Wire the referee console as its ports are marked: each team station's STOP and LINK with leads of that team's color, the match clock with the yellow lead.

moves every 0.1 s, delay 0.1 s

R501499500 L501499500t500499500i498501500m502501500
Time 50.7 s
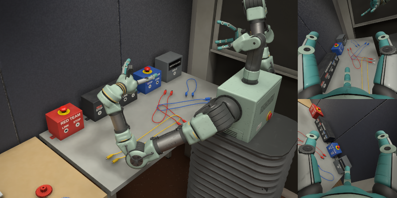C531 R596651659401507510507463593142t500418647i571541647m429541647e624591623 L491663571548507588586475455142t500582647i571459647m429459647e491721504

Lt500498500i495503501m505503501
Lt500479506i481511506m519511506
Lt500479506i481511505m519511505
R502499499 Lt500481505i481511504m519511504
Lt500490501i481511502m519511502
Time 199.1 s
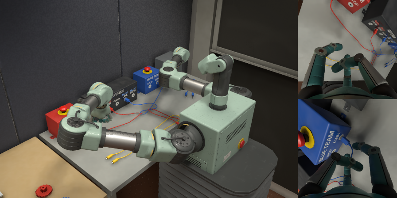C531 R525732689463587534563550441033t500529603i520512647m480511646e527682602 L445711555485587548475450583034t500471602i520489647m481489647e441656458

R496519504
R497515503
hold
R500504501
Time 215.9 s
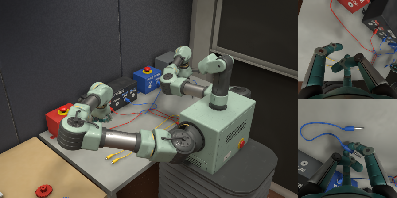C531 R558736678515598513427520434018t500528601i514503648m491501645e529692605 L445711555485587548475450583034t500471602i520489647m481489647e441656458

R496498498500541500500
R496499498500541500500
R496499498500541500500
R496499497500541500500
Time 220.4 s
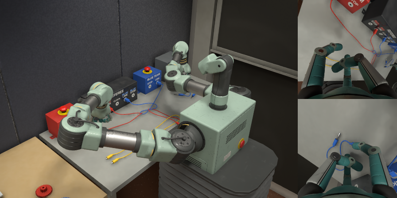C531 R557733674517598492410519539034t500528603i520512647m480511647e534689611 L445711555485587548475450583034t500471602i520489647m481489647e441656458

R509486504501459502500
R508486505500459502500
R508488506500459502500
R508488508500459502500
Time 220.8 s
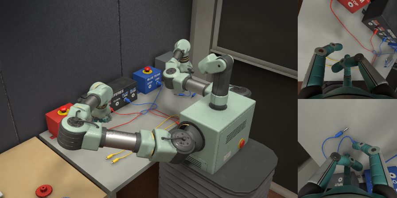C531 R560729676516599500401516497033t500528603i520512647m480511647e533684610 L445711555485587548475450583034t500471602i520489647m481489647e441656458

R507490508501459502500
R506491509502460502500
R505493508504460502500
R504494507507460502500e495488494
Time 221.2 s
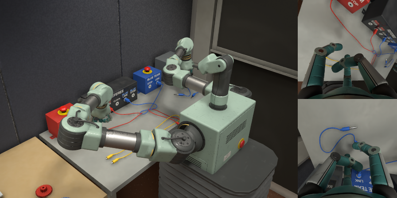C531 R561726679513599507411514456034t500528603i520512647m480511647e532679609 L445711555485587548475450583034t500471602i520489647m481489647e441656458

R504496506508460501500e494489492
R503496506509460501500
R503497506509460501500
R503497507510460502500
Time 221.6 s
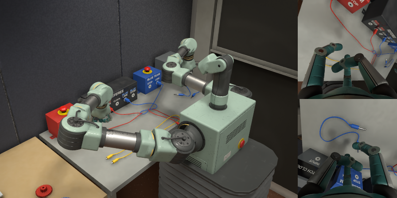C531 R562725681505598518436518425034t500528603i520512647m480511647e530675607 L445711555485587548475450583034t500471602i520489647m481489647e441656458

R503498507510460502500
R503499508510460502500
R503498508510460501500
R503499508509460501500
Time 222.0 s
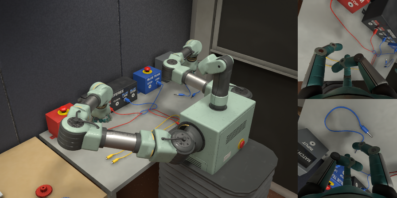C531 R562725684493596528472525407034t500528603i520512647m480511647e531671607 L445711555485587548475450583034t500471602i520489647m481489647e441656458

R503499509509460501500
R503500509509460502500
R502499510510460502500
R503499510510460502500
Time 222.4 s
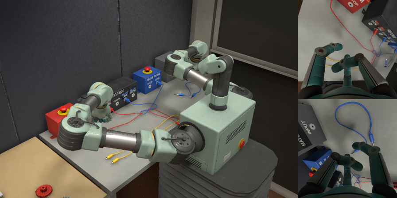C531 R562725687479593531511534407034t500528603i520512647m480511647e536665611 L445711555485587548475450583034t500471602i520489647m481489647e441656458

R502499510510460502500
R502499510509460502500
R502500510509460502500
R502499511509460502500
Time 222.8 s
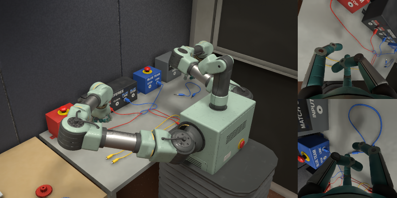C531 R562725690465589528547543423033t500528603i520512647m480511647e545660618 L445711555485587548475450583034t500471602i520489647m481489647e441656458

R502500511509460502500
R501499511510460502500
R502499511510460502500
R501498510510461502500
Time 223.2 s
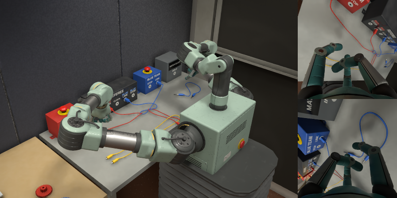C531 R562725694453586519573550453034t500528603i520512647m480511647e556656625 L445711555485587548475450583034t500471602i520489647m481489647e441656458

R502498509508466502500
R501499507507473502500
R501498504504482501500
hold
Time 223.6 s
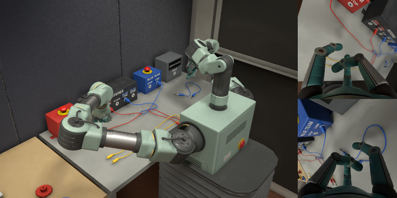C531 R562725696447584508583554485033t500528603i520512647m480511647e566656630 L445711555485587548475450583034t500471602i520489647m481489647e441656458

hold
hold
hold
hold
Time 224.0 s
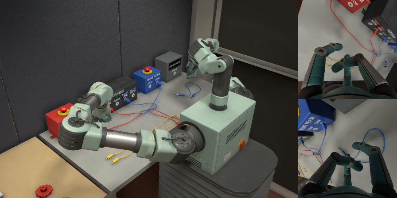C531 R562725697446584506584554491034t500528603i520512647m480511647e567657630 L445711555485587548475450583034t500471602i520489647m481489647e441656458

R501499499
hold
hold
R500499498
hold
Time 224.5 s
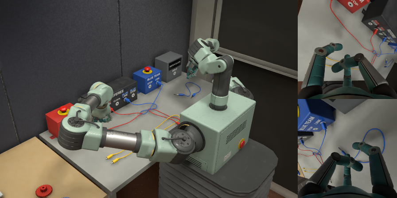C531 R562725697446584506584554491034t500528603i520512647m480511647e567657631 L445711555485587548475450583034t500471602i520489647m481489647e441656458

hold
hold
hold
B497503500
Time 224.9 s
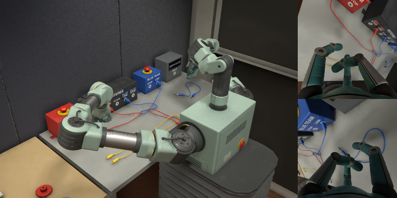C531 R562725696446584506584554491033t500528603i520512647m480511647e567657630 L445711555485587548475450583034t500471602i520489647m481489647e441656458

B487510500
B475520500
B466528500
B463531501
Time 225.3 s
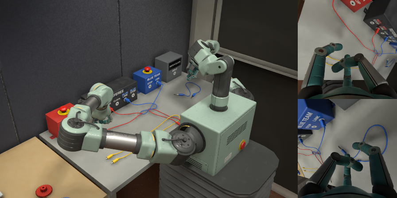C531 R563727689446584505583554490034t500528603i520512647m480511647e568656619 L446711549485587547475451583034t500471602i520489647m481489647e442656446

B468527501
B479517501
hold
hold
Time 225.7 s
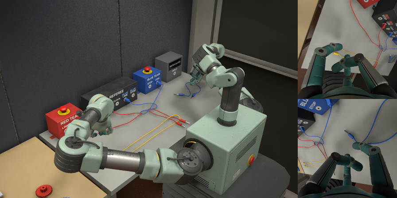C531 R564723671446584507584554491033t500528603i520512647m480511647e570657608 L448710530485586549474449582034t500471602i520489647m481489647e444656435

hold
hold
hold
hold
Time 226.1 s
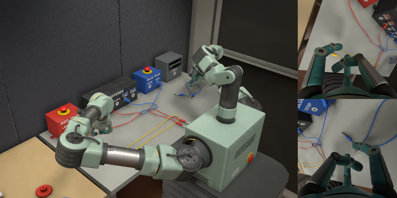C531 R564726675446584506584554491034t500528603i520512647m480511647e569656608 L448711534485587547475450583034t500471602i520489647m481489647e444656435

hold
hold
hold
hold
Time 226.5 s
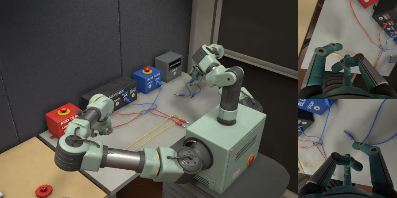C531 R564725674446584506584554491034t500528603i520512647m480511647e569657608 L448711532485587548474450583034t500471602i520489647m481489647e444656435

hold
hold
hold
hold
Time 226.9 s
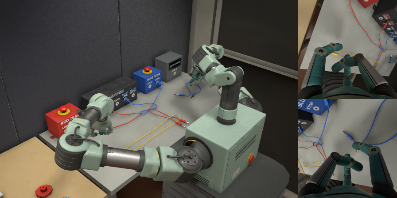C531 R564725674446584506584554491034t500528603i520512647m480511647e569657608 L448711533485587548474450583034t500471602i520489647m481489647e444656435

hold
hold
hold
hold
hold
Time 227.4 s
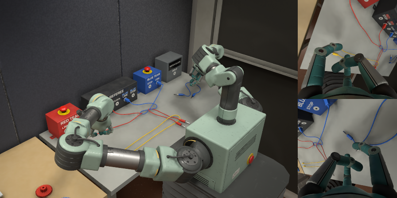C531 R564725674446584506584554491034t500528603i520512647m480511647e569657608 L448711533485587548474450583034t500471602i520489647m481489647e444656435

R497504499
R493511500500501499500
R486521501500501498500
R481528503500502497500
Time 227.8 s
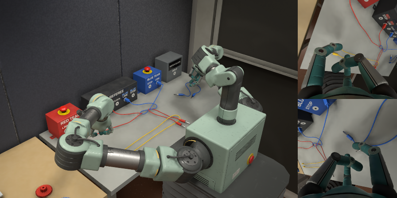C531 R563728674447584506584554490034t500528603i520512647m480511647e568659608 L448711533485587548474450583034t500471602i520489647m481489647e444656435

R479532503500502497500
R479533503500502497500
R481531502500501497500
R483528502500501498500
